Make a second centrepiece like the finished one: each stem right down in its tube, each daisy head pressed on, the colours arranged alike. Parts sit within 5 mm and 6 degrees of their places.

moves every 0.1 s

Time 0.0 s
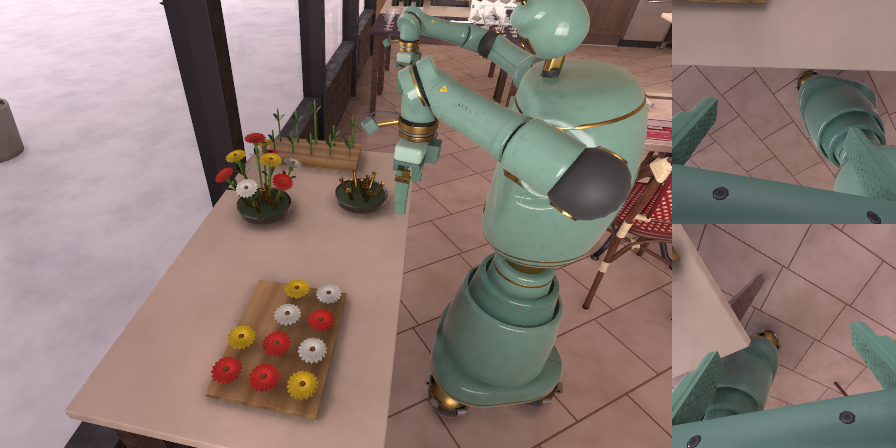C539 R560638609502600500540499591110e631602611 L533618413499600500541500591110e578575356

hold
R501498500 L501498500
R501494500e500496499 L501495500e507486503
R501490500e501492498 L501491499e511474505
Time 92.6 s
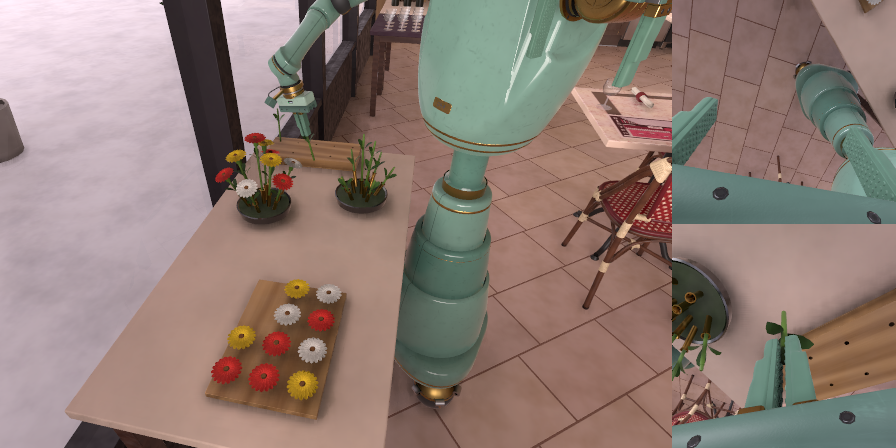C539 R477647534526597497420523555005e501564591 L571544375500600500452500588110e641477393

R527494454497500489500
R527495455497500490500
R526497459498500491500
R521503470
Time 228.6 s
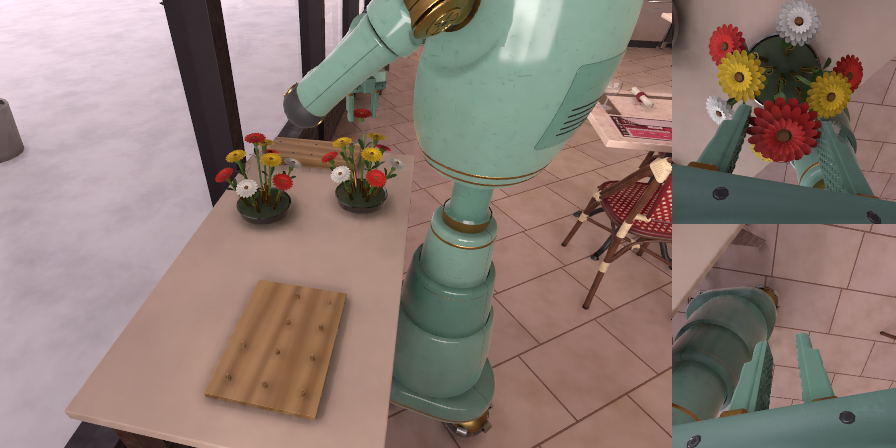C539 R600642560501600500570499572022e669562565 L517623512500600501595500530056e483588450

L503513489
L504516488
L505514490
L503508494
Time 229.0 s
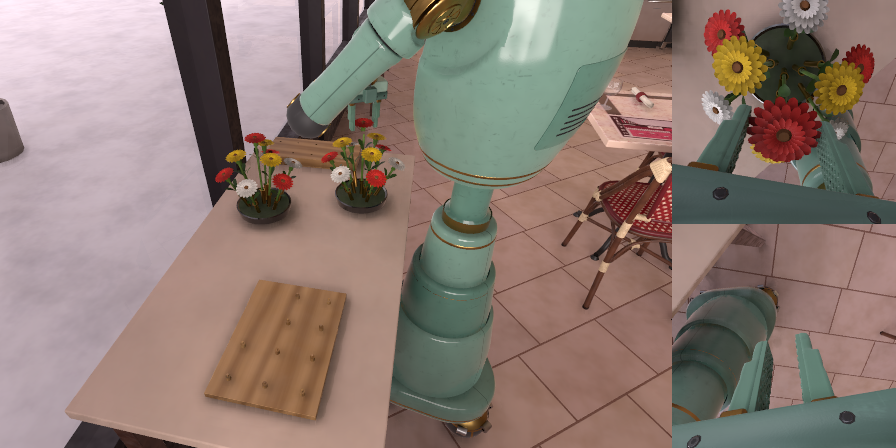C539 R600642560501600500570499572022e669562565 L518628508500600501595500530056e485592445

hold
L500500500
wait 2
L501501499
L501502499
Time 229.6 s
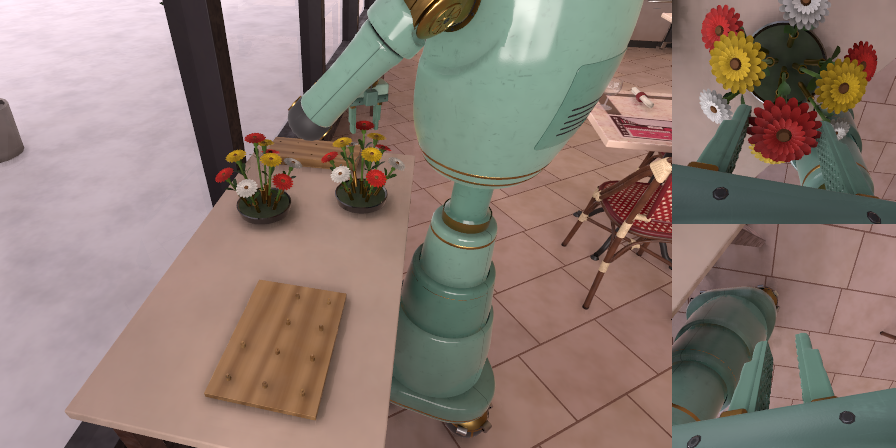C539 R600642560501600500570499572022e669562565 L518629508500600501595500531056e485593444

L500503500
L500503500
L500504500
L500505500e506506497
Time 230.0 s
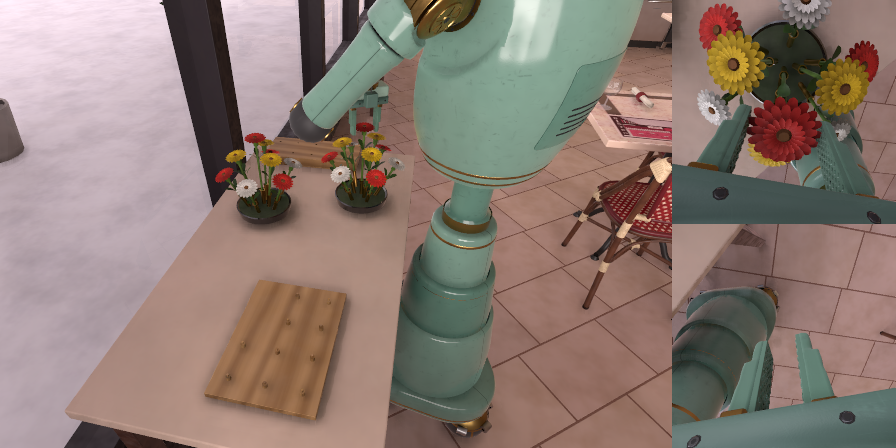C539 R600642560501600500570499572022e669562565 L518631508500600501595500530056e486593444

L500506500
L500507500
L500508500
L500507500
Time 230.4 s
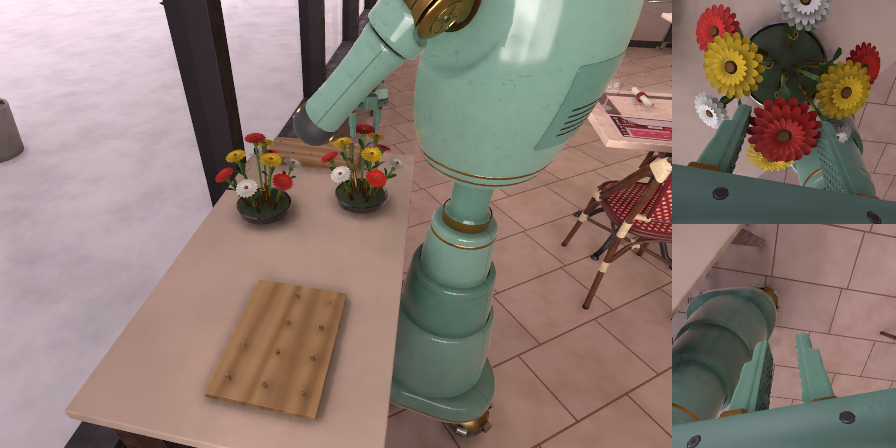C539 R600642560501600500570499572022e669562565 L518633508500600501595500530056e488595443

L500505499
hold
hold
hold
L500503499500500500514
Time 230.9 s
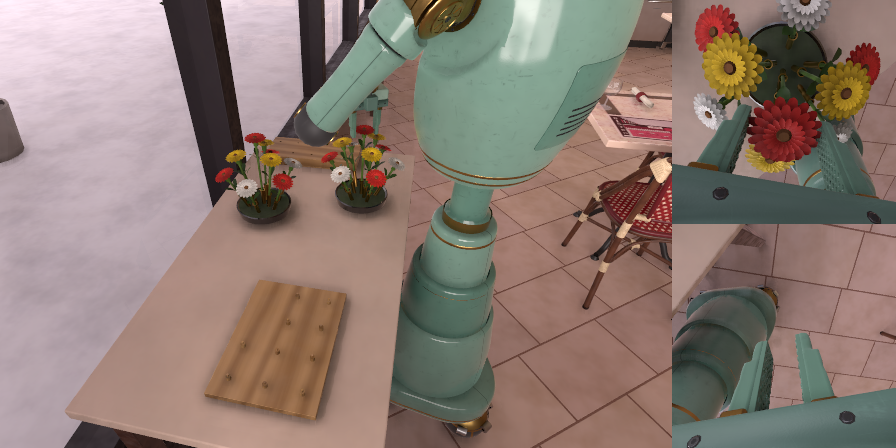C539 R600642560501600500570499572022e669562565 L518633508500600501595500530056e488595443

L500502499500500500513
L500500499
L500497500
hold
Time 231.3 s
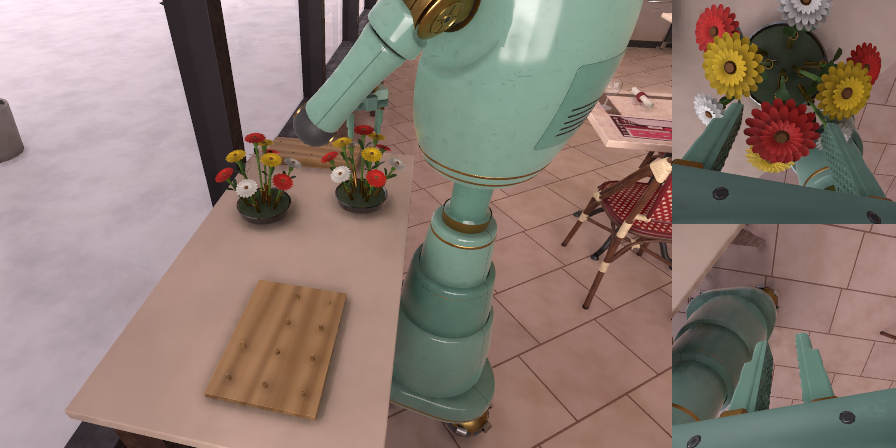C539 R600642560501600500570499572022e669562565 L518633508500600501595500530069e488595443

L500497500
L500489500
L499480498
L495474489
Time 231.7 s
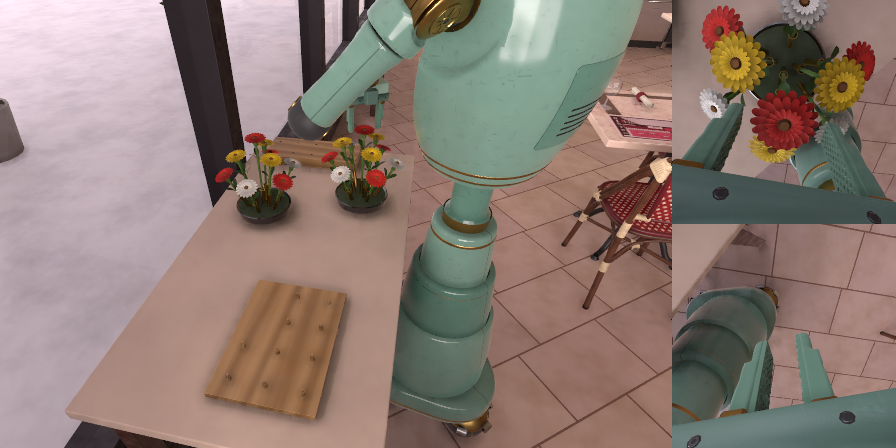C539 R600642560501600500570499572022e669562565 L518627507500600501595500530069e485592444

L489472478
L484474465e474479475
L481476456e475479463
L480478453e477477457
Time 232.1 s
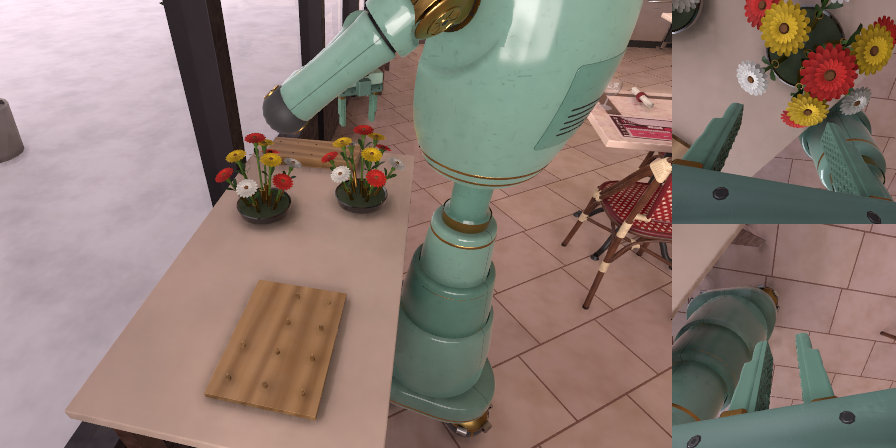C539 R600642560501600499570499572022e669562565 L511616493500600502595500530069e475584435

L481479455e481475456
L485484464e487478463
L490489474e493484474
L495495486
